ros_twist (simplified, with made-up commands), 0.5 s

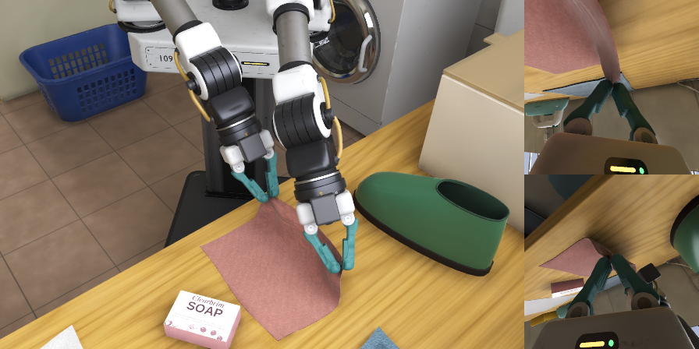R 581 153 921, 37 44 -82, -52 83 21, 1. L 707 264 922, 57 33 -75, -19 94 27, 1. Camera 1158 204 1467, -75 -8 -66, -10 99 1

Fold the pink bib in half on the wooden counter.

right_twist: {linear: {x: 0.016, y: -0.022, z: 0.019}, angular: {x: 0.16, y: 0.10, z: -0.15}}
right_gripper: {position: 0.000}
left_twist: {linear: {x: 0.016, y: -0.022, z: 0.017}, angular: {x: 0.27, y: -0.01, z: -0.33}}
left_gripper: {position: 0.002}
